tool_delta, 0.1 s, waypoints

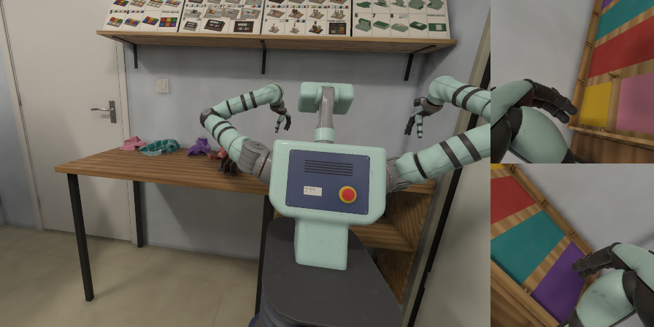R 696 110 983, 0 100 0, 14 0 99, 81, tips 13 -10 103, 18 89 104, 3 89 105. L 184 142 1158, -7 97 24, -74 11 -66, 58, tips 13 -4 105, 18 -75 105, 4 -75 105. Base. Camera 1158, 2 27 96, 100 -6 0

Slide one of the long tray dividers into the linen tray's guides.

R499501500500500500500 L484514517504496514494t500498500i500505500m500505500 B500499500
